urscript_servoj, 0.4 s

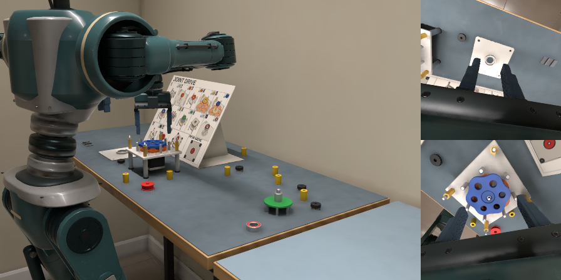R joints 90 -3 -99 90 -90 81 40, 360 106 136, 0 0 -100, 81 -59 0, 86. L joints 81 86 -82 131 89 -90 40, 320 339 183, 0 0 -100, 9 100 0, 36. Torso joints 481. Base. Camera -480 -1050 455, 67 71 -24, 73 -69 0
servoj([1.5676, -0.0569, -1.7305, 1.5751, -1.5756, 1.4099, 0.6924]) # right
rq_move(56) # right
servoj([1.4170, 1.4937, -1.4302, 2.2813, 1.5501, -1.5666, 0.7002]) # left
rq_move(170) # left
set_torso([0.481])
set_base([0.000, 0.000, 0.0000])

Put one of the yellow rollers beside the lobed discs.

servoj([1.5908, 0.1878, -1.7494, 1.8678, -1.6066, 1.3951, 0.4629]) # right
rq_move(89) # right
set_base([0.000, 0.000, -0.0002])
